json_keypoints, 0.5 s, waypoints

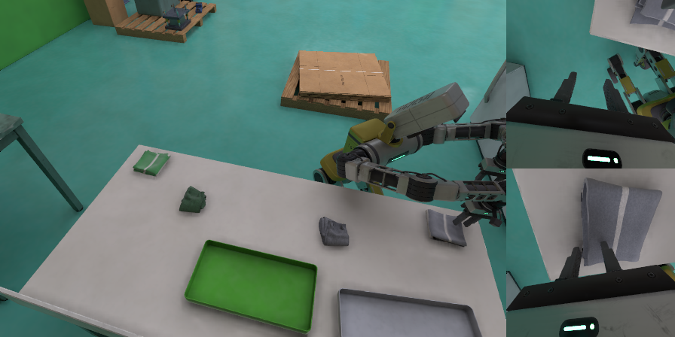R 437 58 837, -10 -18 -98, -48 -85 21, 37. L 370 221 912, 0 0 -100, -69 -73 0, 50. Base. Camera 612 -948 1822, -60 30 -74, 45 89 0
{"right": {"points": [449.2, 78.9, 954.8, 450.5, 82.0, 831.5, 422.8, 33.2, 843.3]}, "left": {"points": [369.5, 220.7, 1031.9, 345.3, 195.1, 911.9, 393.8, 246.3, 911.9]}, "base": [0.0, 0.0, 0.000]}

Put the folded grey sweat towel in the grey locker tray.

{"right": {"points": [395.0, 19.8, 1005.6, 428.1, 33.7, 885.0, 382.6, -27.4, 889.6]}, "left": {"points": [369.2, 220.8, 1032.1, 345.1, 195.2, 912.1, 393.5, 246.4, 912.1]}}
